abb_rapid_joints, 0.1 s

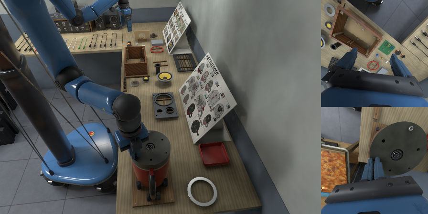R joints 63 18 89 0 -107 20, 289 -631 235, 0 0 -100, 99 11 0, 8. L joints 12 18 97 0 -114 -3, 521 309 270, 0 0 -100, -16 99 0, 94. Torso joints 827. Base. Camera 229 -1019 841, 27 66 -70, 93 -38 0
T_ROB_R: MoveAbsJ [63.3,18.5,89.0,-0.1,-107.3,20.3], vmax, fine, tool0;
T_ROB_R: g_MoveTo 7.9;
T_ROB_L: MoveAbsJ [12.0,17.7,96.6,0.0,-114.4,-2.8], vmax, fine, tool0;
T_ROB_L: g_MoveTo 94.0;
Set_torso [826.6];
Set_base [0.0,0.0,0.0];

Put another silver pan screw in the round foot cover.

T_ROB_R: MoveAbsJ [63.4,18.5,89.0,0.3,-107.6,49.3], vmax, fine, tool0;
T_ROB_R: g_MoveTo 0.4;
T_ROB_L: MoveAbsJ [12.0,17.8,96.5,0.0,-114.4,-2.8], vmax, fine, tool0;
Set_base [0.0,0.1,0.0];
